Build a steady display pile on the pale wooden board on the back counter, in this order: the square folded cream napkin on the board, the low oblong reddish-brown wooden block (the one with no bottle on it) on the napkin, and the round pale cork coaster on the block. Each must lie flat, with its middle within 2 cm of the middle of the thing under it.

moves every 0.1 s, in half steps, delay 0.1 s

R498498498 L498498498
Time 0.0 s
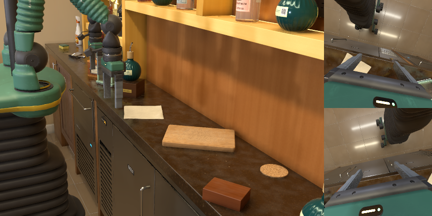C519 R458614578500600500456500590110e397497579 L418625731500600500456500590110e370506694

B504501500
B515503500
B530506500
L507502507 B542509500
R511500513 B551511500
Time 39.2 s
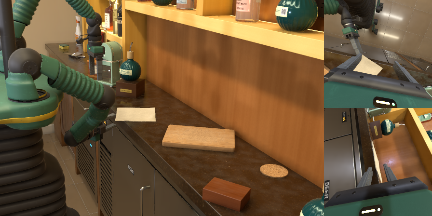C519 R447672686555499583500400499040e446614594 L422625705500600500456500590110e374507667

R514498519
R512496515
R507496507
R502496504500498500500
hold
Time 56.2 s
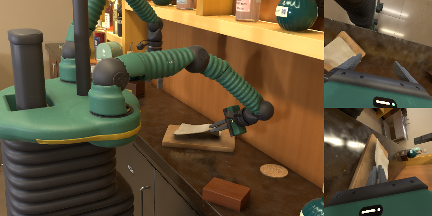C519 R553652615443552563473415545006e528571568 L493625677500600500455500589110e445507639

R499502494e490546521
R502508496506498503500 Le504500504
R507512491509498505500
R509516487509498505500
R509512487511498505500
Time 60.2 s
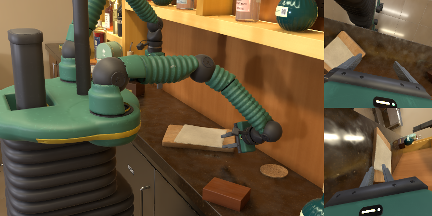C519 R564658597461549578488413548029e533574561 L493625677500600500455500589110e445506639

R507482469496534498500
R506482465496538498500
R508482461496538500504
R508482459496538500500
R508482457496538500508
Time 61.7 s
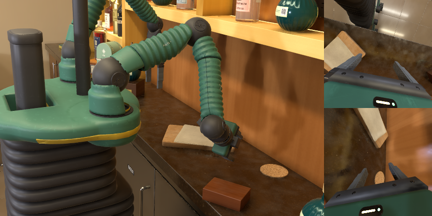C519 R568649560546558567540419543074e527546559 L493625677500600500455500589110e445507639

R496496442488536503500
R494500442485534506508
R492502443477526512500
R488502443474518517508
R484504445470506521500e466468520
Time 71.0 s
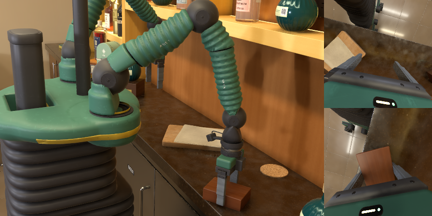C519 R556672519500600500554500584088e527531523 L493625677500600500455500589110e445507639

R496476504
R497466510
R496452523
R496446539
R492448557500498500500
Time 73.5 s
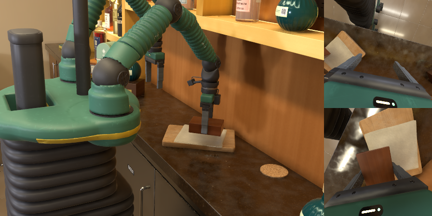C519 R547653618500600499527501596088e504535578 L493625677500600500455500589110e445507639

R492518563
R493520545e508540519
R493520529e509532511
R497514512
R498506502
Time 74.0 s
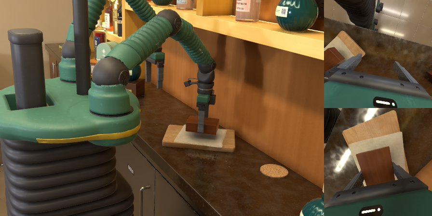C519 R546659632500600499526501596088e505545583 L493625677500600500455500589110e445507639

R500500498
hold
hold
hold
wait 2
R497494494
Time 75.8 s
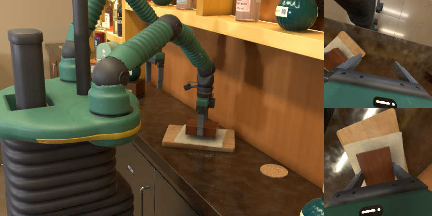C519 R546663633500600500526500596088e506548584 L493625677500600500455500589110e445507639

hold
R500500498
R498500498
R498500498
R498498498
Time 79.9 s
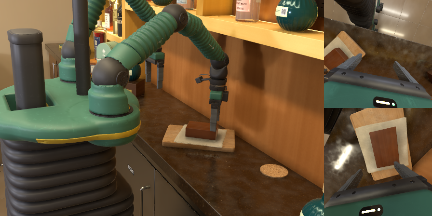C519 R560651617500600500520500598110e512538573 L493625677500600500455500589110e445507639

R563496429500480500500
R561496429500478500500
R561498427500478500500
R563498429500480500500
R563500431500480500500
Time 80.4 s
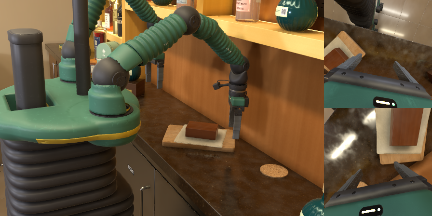C519 R577651599500600500500500600110e521540563 L493625677500600500455500589110e445507639

R563504429500478498500
R563508425500478498500
R561512427500480498500
R559516433500480500500
R560520435500480500500
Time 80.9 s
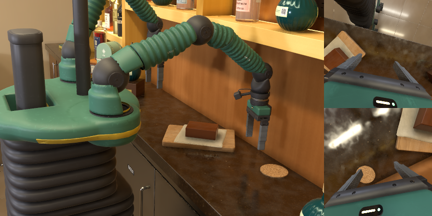C519 R594654581500600500481500598110e531547553 L493625677500600500455500589110e445507639

R558524438500480498500
R551534446500488498500
R542542457
R527546471
R514540482
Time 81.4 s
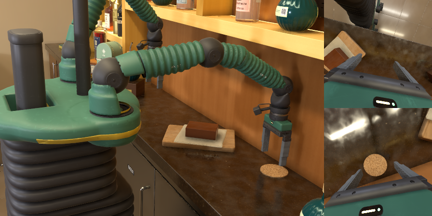C519 R606664568499600500472500596110e538564546 L493625677500600500455500589110e445507639

R505528493
R500514498
R498504500
hold
hold
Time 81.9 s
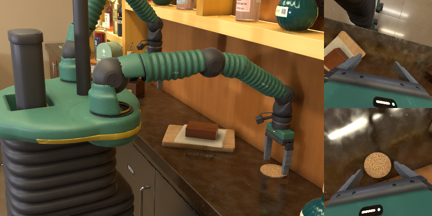C519 R607669567500600500472500596110e538568546 L493625677500600500455500589110e445507639

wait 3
R494496501
hold
hold
R496496500
hold
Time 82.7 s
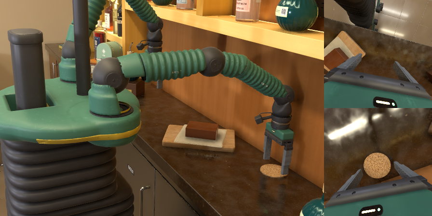C519 R607668568500600500472500596110e538568546 L493625677500600500455500589110e445507639

hold
R496500498
R496504496
R495508494
R495508494
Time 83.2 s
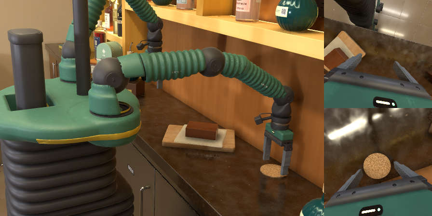C519 R607670567500600500472500596110e538568546 L493625677500600500455500589110e445507639

R496508496
R496508496
R496506498
R498504500
R498502500
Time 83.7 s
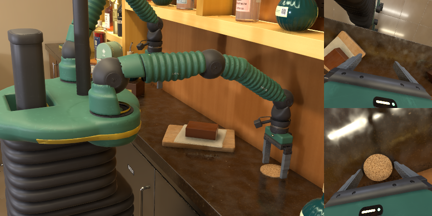C519 R606672567500600500472500596110e538570546 L493625677500600500455500589110e445507639

R498502498
hold
R496500498
hold
R496500498
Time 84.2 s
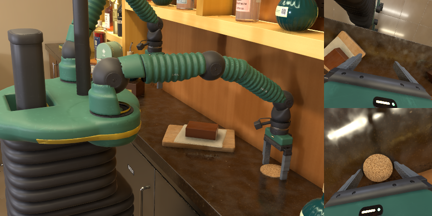C519 R606673567500600500472500596110e538571546 L493625677500600500455500589110e445507639

hold
R498500498
R496502500
R498496498
hold
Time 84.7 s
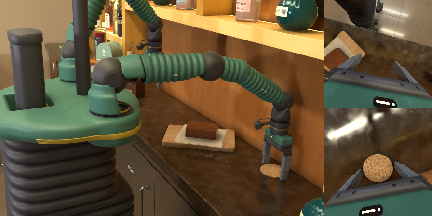C519 R606674567500600500472500596110e538571546 L493625677500600500455500589110e445507639

hold
R496498500
hold
hold
R496496498500500500495
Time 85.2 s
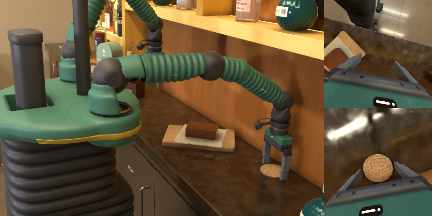C519 R606674567500600500472500596110e538571546 L493625677500600500455500589110e445507639

hold
hold
R498496500500500500495
hold
R496498498500500500497
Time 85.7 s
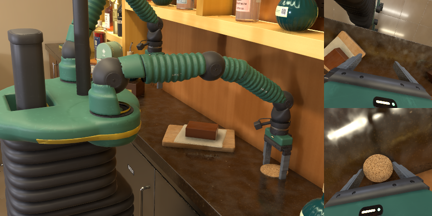C519 R606674567500600500472500596100e538571546 L493625677500600500455500589110e445507639

hold
R496496498500500500495
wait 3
R498494498
R498488498
R496480500
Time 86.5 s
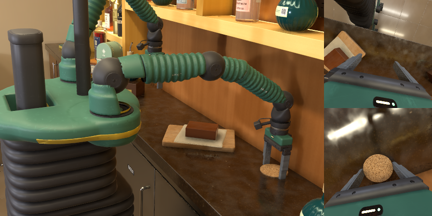C519 R606673567500600500472500596099e538571546 L493625677500600500455500589110e445507639

R492472503
R487460507
R479452514
R470448525500502500500
R461448534500504500500
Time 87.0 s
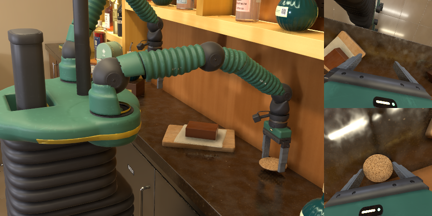C519 R604665569500600500472500596099e536559548 L493625677500600500455500589110e445507639

R454454543500508500500
R451460547500514502500
R449466550500516502500
R449472550500516502500
R447476552500516500500
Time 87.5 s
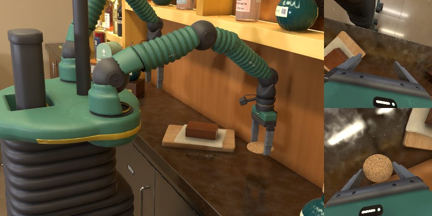C519 R592655581501600500482500598099e529545554 L493625677500600500455500589110e445507639

R447478556500516500500
R447482556500516500500
R445486554500516502500
R446490556500516502500
R448492558500514500500
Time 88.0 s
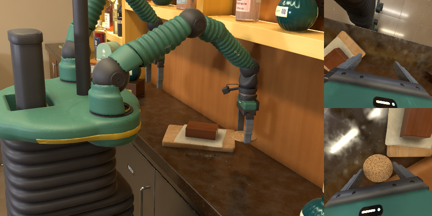C519 R578651596500600500497500600099e521539563 L493625677500600500455500589110e445507639

R447494556500514500500
R446494556502516500500
R444496556502516500500
R444496558500516500500
R446498558500516502500
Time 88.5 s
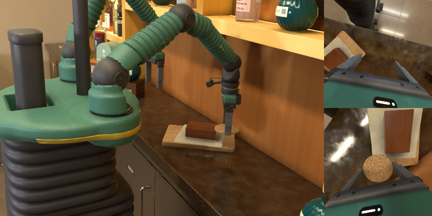C519 R565650612501600500512499599099e513537572 L493625677500600500455500589110e445507639

R447500554500516502500
R449502552502514500500
R451502549502512500500
R456504545500508500500
R464506538
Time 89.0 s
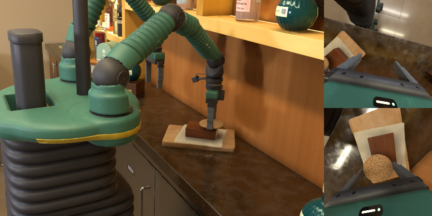C519 R551651626500600500525500597099e506539580 L493625677500600500455500589110e445507639

R473508529
R480508518502500500500e499512508
R487504511e502508504
R492502505e502508504
Re502506504
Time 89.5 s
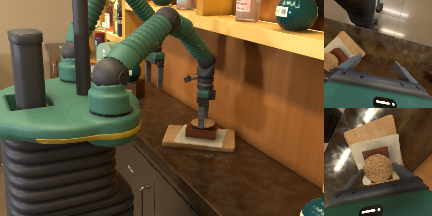C519 R546653633500600500525500597099e504542582 L493625677500600500455500589110e445507639

R498498498
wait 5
R500496496
R502496496
hold
R500498496
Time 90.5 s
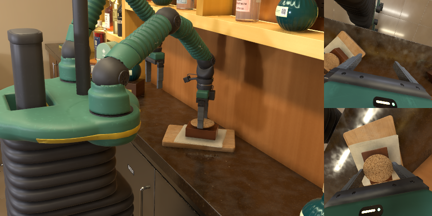C519 R546654633500600501525499597099e504542582 L493625677500600500455500589110e445506639

hold
hold
R498498496
R498500496
R498502498
R500504498
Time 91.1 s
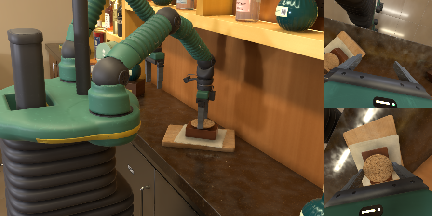C519 R546654633500600501525499597099e504542582 L493625677500600500455500589110e445506639

R500504496
R500502496
R498500496
hold
R498500496
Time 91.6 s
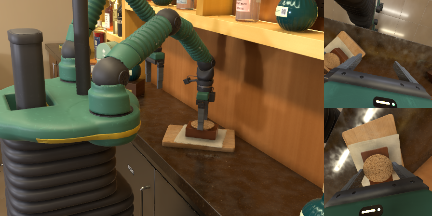C519 R546656633500600501525499597099e504543582 L493625677500600500455500589110e445506639

hold
R498500496
R500500498
R500500498
R500496496
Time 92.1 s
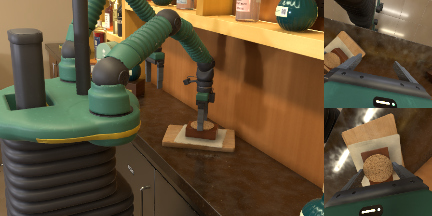C519 R546656633500600500525500597099e505543583 L493625677500600500455500589110e445506639

R498496496
hold
hold
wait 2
R500498498500500500514
hold
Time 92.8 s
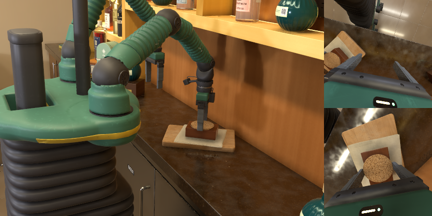C519 R545656633500600501525499597101e505543583 L493625677500600500455500589110e445506639

hold
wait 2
R500492496
R500488496
R498478496
R493466495
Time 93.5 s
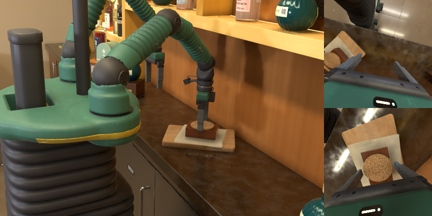C519 R546655633500600500525499597110e504542582 L493625677500600500455500589110e445506639

R487452493
R481444490e490462483
R472448485e490458477
R464454480e485458475
R457462474e483458476
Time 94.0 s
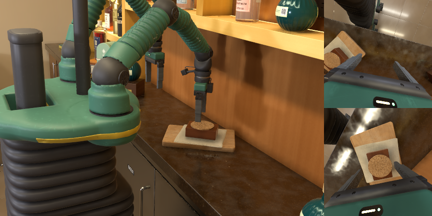C519 R541643631501600501525499597110e500531577 L493625677500600500455500589110e445507639

R451466471e479456474
R449470469e481460474
R448474467e479464474
R450476467e481466474
R448478467e479468474
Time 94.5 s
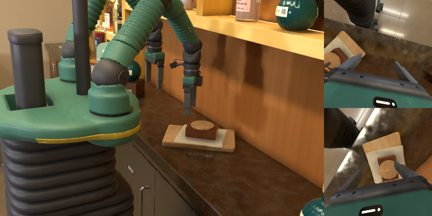C519 R528636624501600501525499597110e494519569 L493625677500600500455500589110e445507639

R448480467e477470476
R448480467
R455482471
R459484476
R472488483
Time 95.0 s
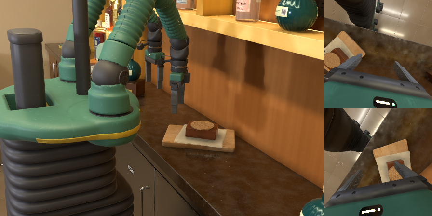C519 R516631616501600501525499597110e487511563 L493625677500600500455500589110e445507639

R483492488
hold
R498496496
hold
hold
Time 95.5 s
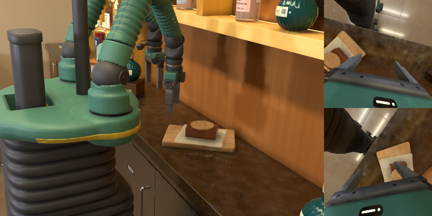C519 R513630615500600501525499597110e486510561 L493625677500600500455500589110e445507639

hold
hold
hold
hold
hold
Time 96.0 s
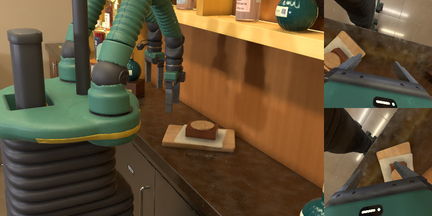C519 R513630615500600500525499597110e486510561 L493625677500600500455500589110e445507639

hold
hold
